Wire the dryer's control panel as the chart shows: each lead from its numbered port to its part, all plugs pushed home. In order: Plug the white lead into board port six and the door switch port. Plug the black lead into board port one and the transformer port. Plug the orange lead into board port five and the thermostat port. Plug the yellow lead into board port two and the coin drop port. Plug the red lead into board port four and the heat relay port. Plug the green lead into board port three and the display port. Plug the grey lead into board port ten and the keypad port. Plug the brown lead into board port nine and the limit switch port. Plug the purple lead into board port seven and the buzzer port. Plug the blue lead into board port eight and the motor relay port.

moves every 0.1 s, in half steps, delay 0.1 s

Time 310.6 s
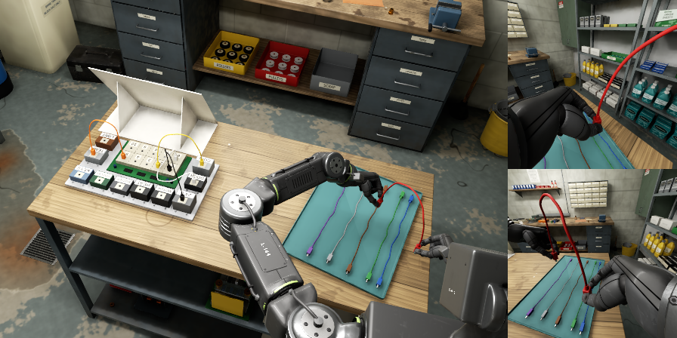C548 R616736399445574537556500583002t513529604i513549605m505538555r492535549l481535544e700696341 L597736436548574454431500428001t512470605i513450606m506463555r492465549l481465544e503696390

B505526471
B503519480
Lt502492498 B502511488
B501504495
B500503499
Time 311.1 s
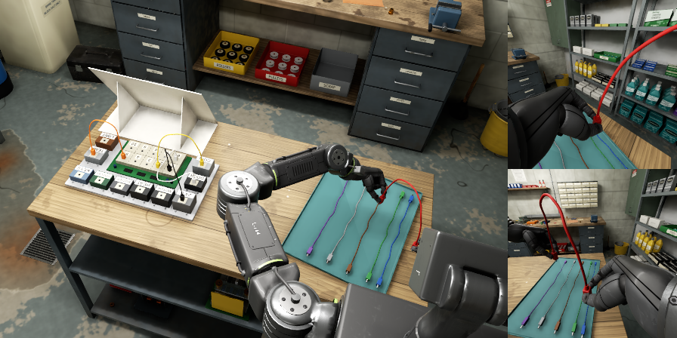C548 R615736400448574542562500578002t513529604i513549605m505538555r492535549l481535544e693696335 L599736439544574450425500434001t513470605i513450606m506463555r492465549l481465544e501696403

B500507500
B501513500
B502518501
B502523501
B503528500
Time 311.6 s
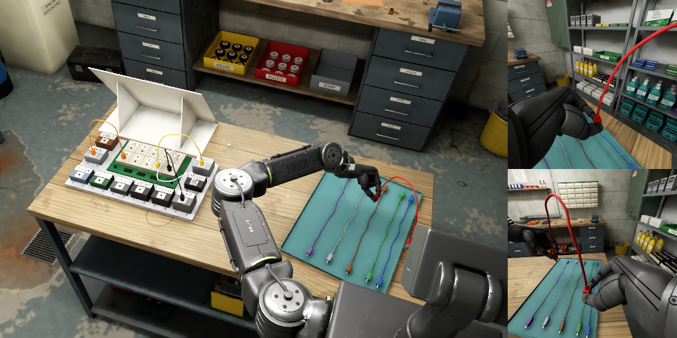C548 R610736402448574542562500578002t513529604i513549605m505538555r492535549l481535544e688696337 L594736441544575450425500434001t513470605i513450606m506463555r492465549l481465544e496696405

B503532500
B503536500
B504541500
B505545500
B505548501
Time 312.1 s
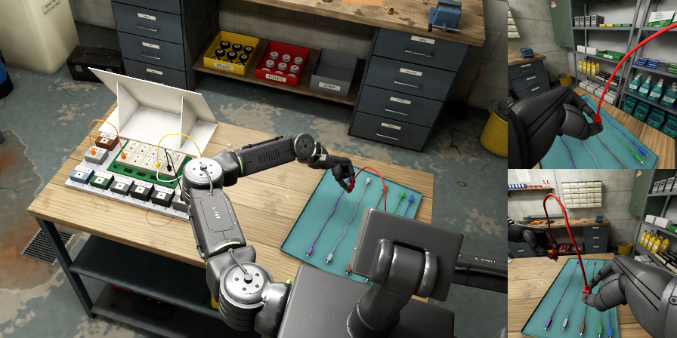C548 R592736410448574542562500578002t513529604i513549605m505538555r492535549l481535544e671696344 L576736449544575450425500434001t513470605i513450606m506463555r492465549l481465544e479696412

Lt500493497 B505552501
B505556500
B506559500
B506561501
B506563501
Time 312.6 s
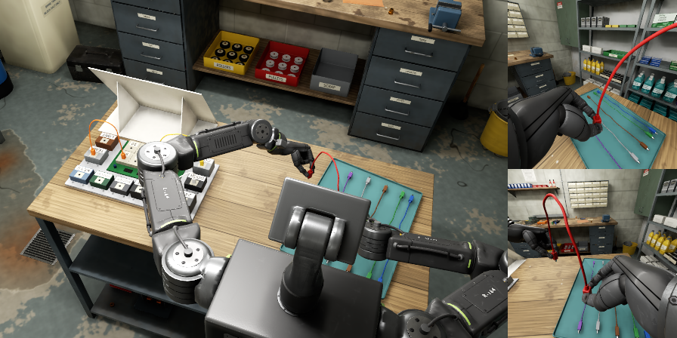C548 R564736423448574542562500578002t513529604i513549605m505538555r492535549l481535544e644696357 L548736461544575450425500434001t513470604i513450606m506463555r492465549l481465544e453696424

B506565501
B506566500
B506568500
Rt502506498i501494498 B507569501
B507569501
